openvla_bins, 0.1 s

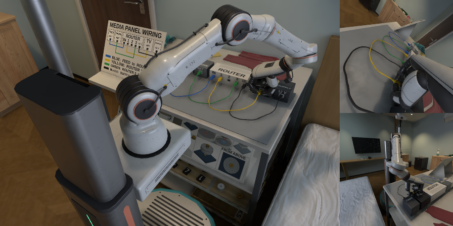R 432 -95 1243, 11 66 74, -82 -35 44, 1, tips 25 50 155, 26 81 156, 9 64 90, -15 61 80, -31 59 73. Base. Camera 797, -8 -76 -65

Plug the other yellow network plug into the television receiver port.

128 128 128 128 128 128 0 128 128 128 128 128 128 128 128 128 128 128 128 128 128 128 128 128 128
